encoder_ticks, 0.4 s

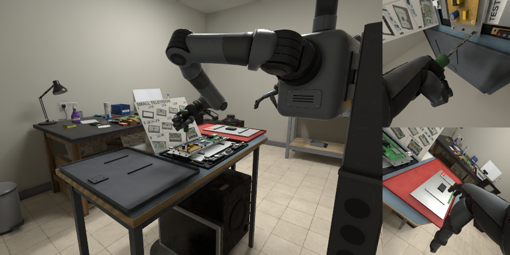R joints 79 120 -102 114 109 -29 -13, 469 -515 184, 0 0 -100, 98 21 0, 96, tips 17 -26 116, 31 121 114, 6 122 115, -20 122 111. L joints 91 48 -111 113 65 -112 59, 490 250 177, -38 88 -28, -87 -24 43, 0, tips 23 -36 94, 25 -44 68, 6 -41 67, -13 -38 60. Torso joints 729. Base. Camera -163 804 370, 70 -68 -22, -70 -72 -1
2947,3411,884,3349,3291,1722,1905,96,17,-26,116,31,121,114,6,122,115,-20,122,111,3088,2590,789,3335,2782,770,2723,0,23,-36,94,25,-44,68,6,-41,67,-13,-38,60,729,0,0,2048

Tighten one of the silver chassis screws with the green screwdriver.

2948,3413,885,3350,3292,1720,1904,96,16,-30,114,30,121,114,6,122,115,-20,122,111,3168,2521,736,3241,3028,790,2838,0,23,-36,94,25,-45,64,6,-43,63,-13,-38,60,727,0,0,2048
